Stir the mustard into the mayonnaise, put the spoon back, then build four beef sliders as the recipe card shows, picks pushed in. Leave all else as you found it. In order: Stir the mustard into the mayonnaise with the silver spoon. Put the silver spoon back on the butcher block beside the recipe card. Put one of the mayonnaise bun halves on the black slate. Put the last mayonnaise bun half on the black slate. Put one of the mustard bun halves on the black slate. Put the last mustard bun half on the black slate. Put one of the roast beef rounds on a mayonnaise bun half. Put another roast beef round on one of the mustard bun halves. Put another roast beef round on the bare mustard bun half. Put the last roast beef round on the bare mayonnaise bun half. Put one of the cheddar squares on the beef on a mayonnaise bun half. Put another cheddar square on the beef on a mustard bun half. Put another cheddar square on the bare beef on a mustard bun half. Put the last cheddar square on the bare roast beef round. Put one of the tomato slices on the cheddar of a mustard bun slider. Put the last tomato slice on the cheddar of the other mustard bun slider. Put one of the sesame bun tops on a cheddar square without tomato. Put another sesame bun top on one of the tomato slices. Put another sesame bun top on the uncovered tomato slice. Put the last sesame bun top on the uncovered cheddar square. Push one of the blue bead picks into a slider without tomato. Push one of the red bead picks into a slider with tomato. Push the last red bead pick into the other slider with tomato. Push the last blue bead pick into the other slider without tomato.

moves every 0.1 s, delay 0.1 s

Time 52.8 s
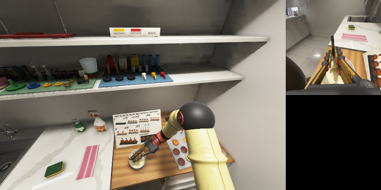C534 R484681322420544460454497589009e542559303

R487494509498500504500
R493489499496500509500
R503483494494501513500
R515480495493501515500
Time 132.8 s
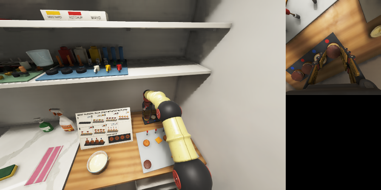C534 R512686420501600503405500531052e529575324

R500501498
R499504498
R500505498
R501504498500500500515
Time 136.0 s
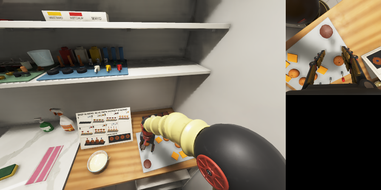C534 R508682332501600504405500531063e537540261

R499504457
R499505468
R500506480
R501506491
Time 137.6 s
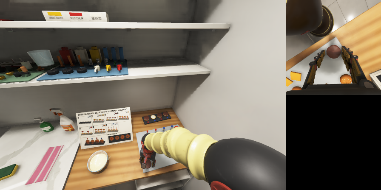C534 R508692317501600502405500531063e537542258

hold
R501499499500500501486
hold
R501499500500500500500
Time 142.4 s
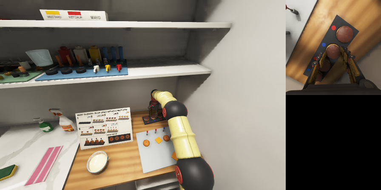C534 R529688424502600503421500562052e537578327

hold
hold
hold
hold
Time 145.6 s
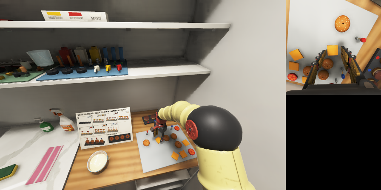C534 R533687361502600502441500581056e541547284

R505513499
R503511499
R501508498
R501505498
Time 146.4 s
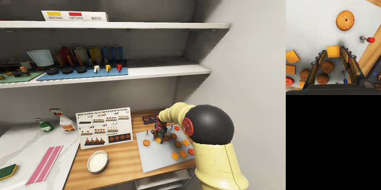C534 R534693361502600502441500581056e541550287

R501500499500500500490
hold
R501501498500500500489
hold
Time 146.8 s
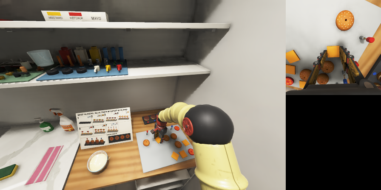C534 R534693361502600502441500581047e541550287

hold
hold
hold
hold
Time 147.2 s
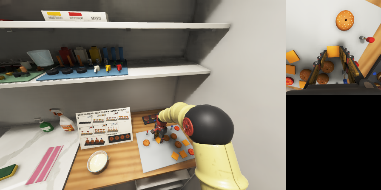C534 R534693361502600502441500581046e541550287

hold
hold
R502491498
R502481498
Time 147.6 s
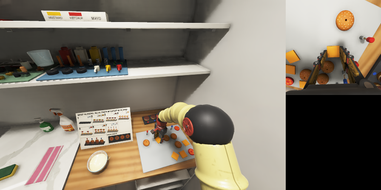C534 R534692361502600502441500581046e541549286

R503469503
R506465509
R510468524500497500500
R514476536499494500500
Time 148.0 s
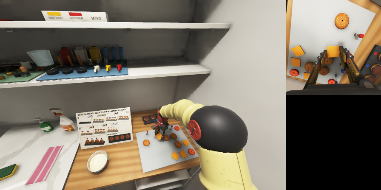C534 R536679366502600503439499580046e542546284

R519486545499493500500
R521492548500492500500
R522496548501491500500
R521496548502490500500
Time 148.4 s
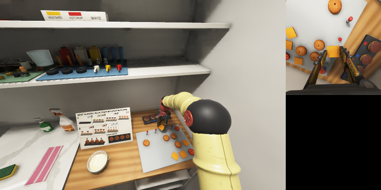C534 R545675386501600501430500572046e545552297

R520498548502491500500
R520499549501491500500
R521500549501491499500
R521501549501491499500
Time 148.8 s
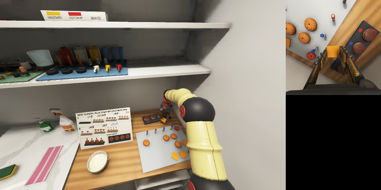C534 R554675407501600501421500562046e549562312

R520502548501491500500
R520504546502491500500
R518506541502492500500
R516507534501493500500
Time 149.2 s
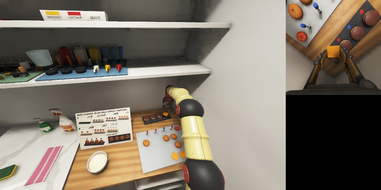C534 R562678426501600501414500551046e553577327

R511509523501496500500
R506511512
R501509503
R499506499501499499500
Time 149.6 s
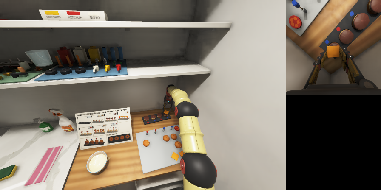C534 R566682433501600502412500548046e554585333

hold
hold
R500499499
hold
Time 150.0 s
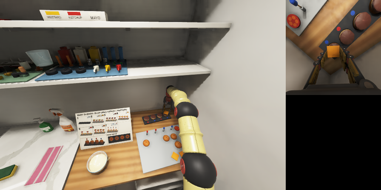C534 R565684433501600502412500547046e554585333

hold
hold
R500498498
hold
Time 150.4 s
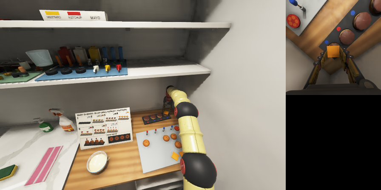C534 R565684433501600502412500547046e554585333

R500498498
hold
hold
R498501500
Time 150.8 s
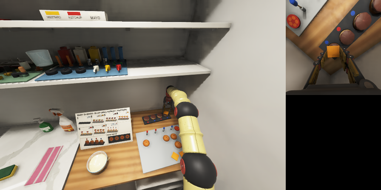C534 R565684433501600502412500547046e554585333

R497504501
R497505500
R499504499501500501515
R500501498501500501510
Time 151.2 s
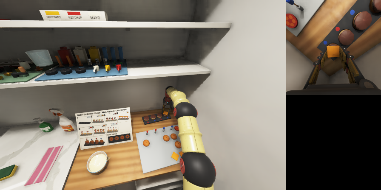C534 R564686434501600503412500547046e554586333

R501499498500500500500
hold
hold
hold
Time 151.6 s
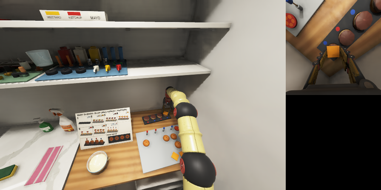C534 R564687434501600502412500547057e554586334

hold
hold
hold
hold
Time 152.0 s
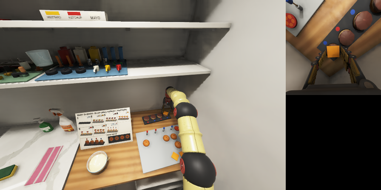C534 R564686434501600502412500547056e554586334

R500490497
R500481492
R500477477500501500500
R500480461
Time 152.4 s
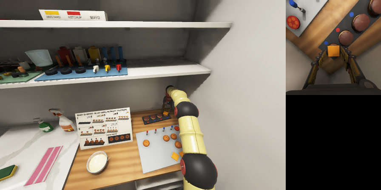C534 R564681429501600502412500547056e554580329

R499483451500501500500
R497487446500502500500
R496493444
R497496444499502500500
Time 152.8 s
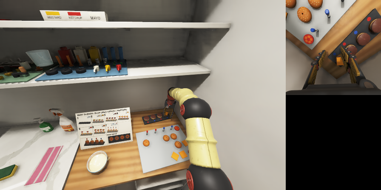C534 R563676408501600504413499549056e552562313

R499498444499502500500
R501498444499502500500
R500498444499502500500
R499498444499502501500
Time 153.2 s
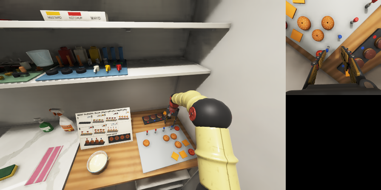C534 R562676385502600504414499552056e551551295

R499499444499502501500
R500500444498502500500
R500500443498502500500
R500501443499502500500
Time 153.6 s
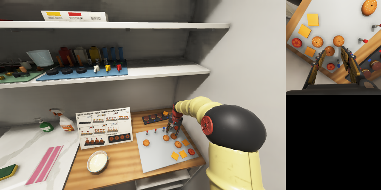C534 R561676361501600503416499554056e550544277

R501503443499502500500
R501505444499502500500
R500508449499502500500
R500511455
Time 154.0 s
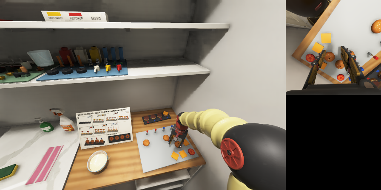C534 R561679338501600504418499557056e548540261

R500513469
R500514482
R500512493499501500500
R500508497
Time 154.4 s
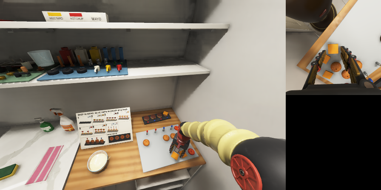C534 R560685329501600503418499557056e548540258

R500503499
hold
hold
R501505499
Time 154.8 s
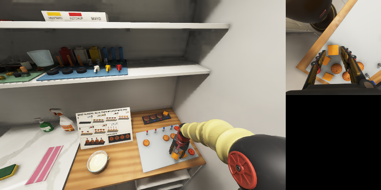C534 R560686329501600503418500558056e548541258

R501511500
R501514500
R501511500
R501508498
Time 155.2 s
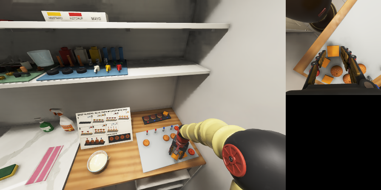C534 R560692329501600502418500558056e548542263

R501504499
R500501499
hold
hold
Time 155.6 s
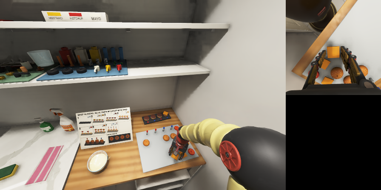C534 R560693329501600502418500558057e549543264

R500500499500499500490
R501500499500499500490
R501500499500500500490
hold
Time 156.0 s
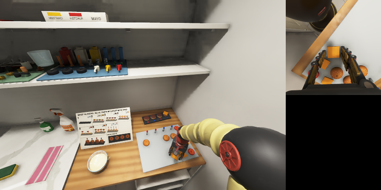C534 R561693329501600502418500557055e549543264

R500500499500500500490
R500501499500500500493
hold
hold
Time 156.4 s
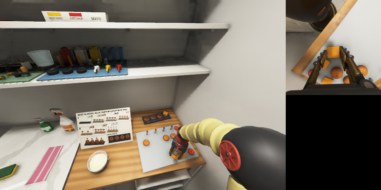C534 R560693330501600502418500557046e549543265

R501501499500500500496
hold
hold
R500490500
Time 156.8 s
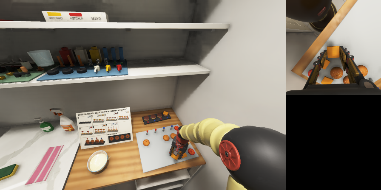C534 R561693330501600502418500557046e549543265

R499479503
R498469513
R497467523
R496471537500499501500
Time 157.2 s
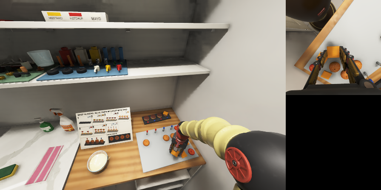C534 R560682335502600503418500557046e548540261

R494477547500498501500
R494484552500498500500
R494489554500498500500
R493492554501498500500
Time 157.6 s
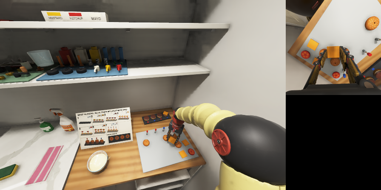C534 R557675357501600501416500555046e548543274

R492493553501498500500
R491495554502498500500
R490497555502498501500
R490499555501498501500
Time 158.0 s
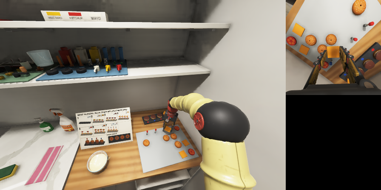C534 R553673380501600502415500552046e548549292

R491499555501498500500
R492500555501498500500
R492500554502498500500
R492502553502498500500
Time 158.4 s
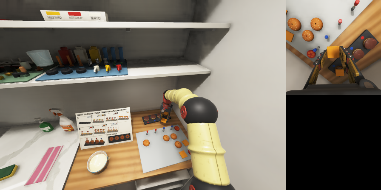C534 R550674404501600501413500550046e547560310

R492503552502498500500
R493506548
R494507542501499500500
R496510528
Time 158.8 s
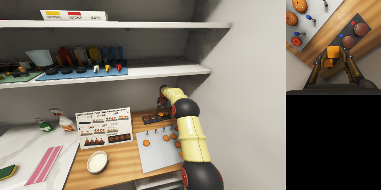C534 R547677425501600501412501548046e546574325

R498511516502499501500
R500509505
R501506499
R501503498
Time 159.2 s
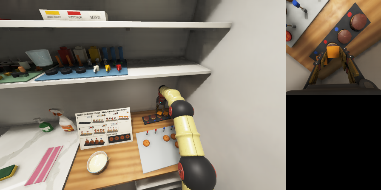C534 R546681429501600503412499547046e545579329

hold
hold
R501499499
hold
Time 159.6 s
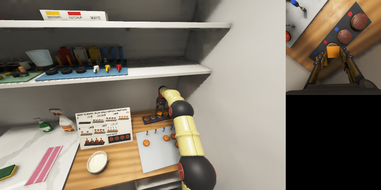C534 R546682429501600503412499547046e545579329

hold
hold
hold
R502498499
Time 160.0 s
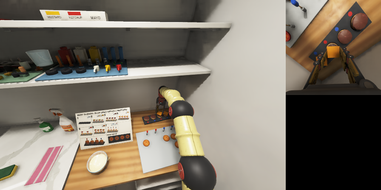C534 R546682429501600503412499547046e545579329

hold
hold
hold
R501504497
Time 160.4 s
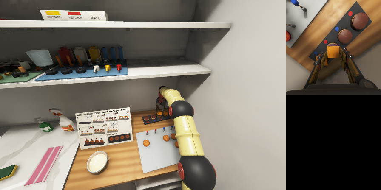C534 R547682429501600503412499547046e546579329

R502509496
R502510496
R501506498500500500515
R501502498500500499510
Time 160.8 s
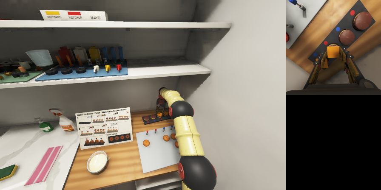C534 R547686428501600503412499547046e546580330

R501500499
R501499499500500500500
hold
hold
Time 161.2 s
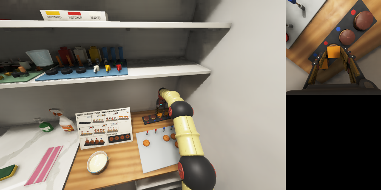C534 R547686429501600502412500547056e546580330

hold
R500498498
hold
hold
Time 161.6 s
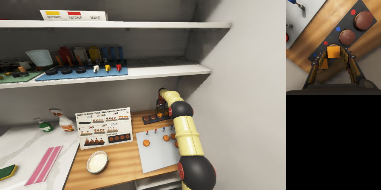C534 R547686428501600502412500547056e546580330

hold
R501490497
R502482493500499500500
R507478480500497500500
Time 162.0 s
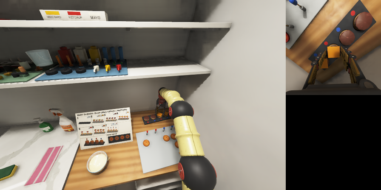C534 R547683427501600503412500547056e546578328

R512482465500494500500
R516484456500490500500
R517487452500488500500
R518491449499487500500
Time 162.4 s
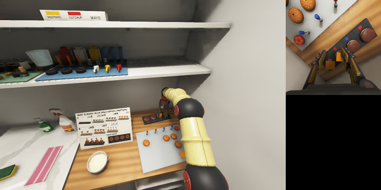C534 R553677411501600504406500535056e548564314

R517495446499486500500
R517496445499486500500
R517496446499487500500
R518497447499487500500
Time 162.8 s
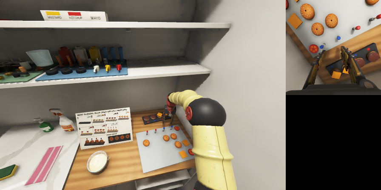C534 R559675388500600504401500515056e550552297

R518500448499487500500
R517500447499487500500
R517499447499487500500
R516500446499486500500
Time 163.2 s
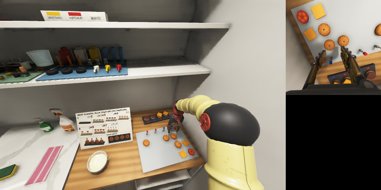C534 R566676366499600504400499495056e551545281

R516501446499486499500
R517503446498487499500
R517504447498487499500
R516508453499488500500
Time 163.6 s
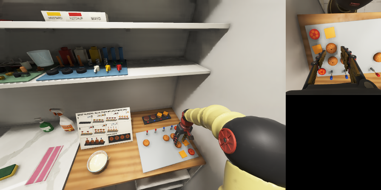C534 R573678344499600503403500475056e551541266

R513511461499490500500
R509513474499494499500
R506513486
R503511495499499500500
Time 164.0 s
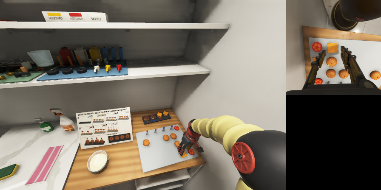C534 R577683333499600503406500466056e551541261

R501508499
hold
hold
hold
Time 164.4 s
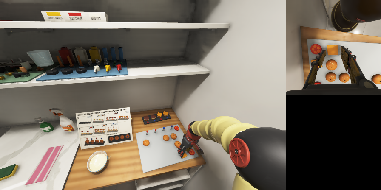C534 R577686332498600502406499465056e552542262

hold
R500499500
hold
R499499500
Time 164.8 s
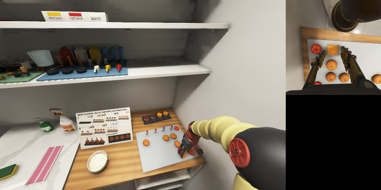C534 R577686332498600502406499465056e552542263

hold
R500499499
hold
R501500499
